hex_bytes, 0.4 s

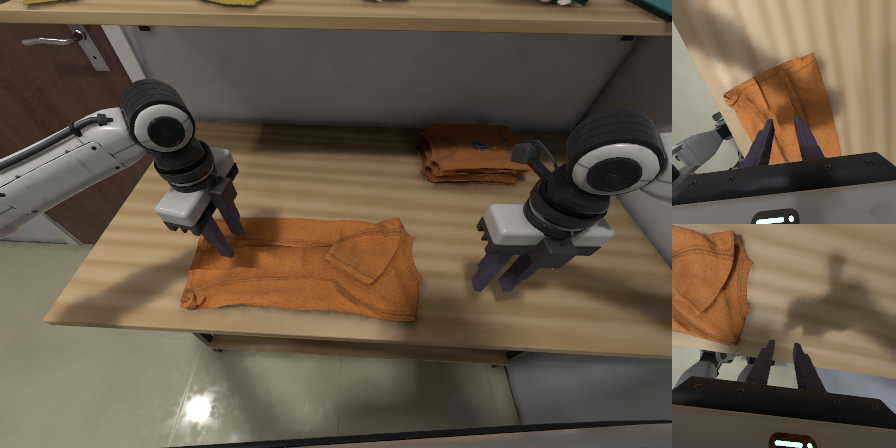R 256 425 216, 1 100 0, 100 -1 -3, 34. L -193 433 305, 1 100 6, 23 -6 97, 37. Base. Head -3 52. Camera 1295, 0 78 62, 100 0 0

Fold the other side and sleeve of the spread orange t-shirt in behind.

8E05308177B28166F5BFD8C365F7F07D68285B9BEE800800800800800
